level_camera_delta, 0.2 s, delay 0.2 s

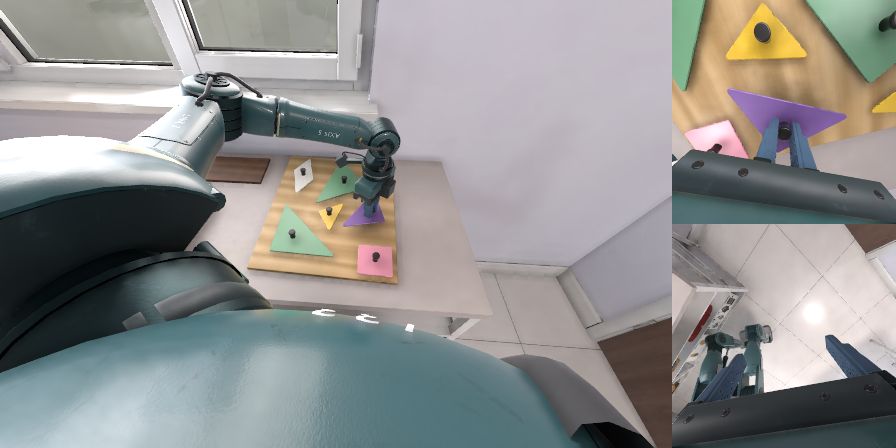R 461 215 -126, 0 100 0, 77 0 -64, 110. L 91 469 441, 0 100 0, 59 0 81, 16. Base. Head 40 50. Camera 525, 0 77 64, 100 0 0

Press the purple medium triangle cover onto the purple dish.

R500500500 L452477490499504500484 B500500500
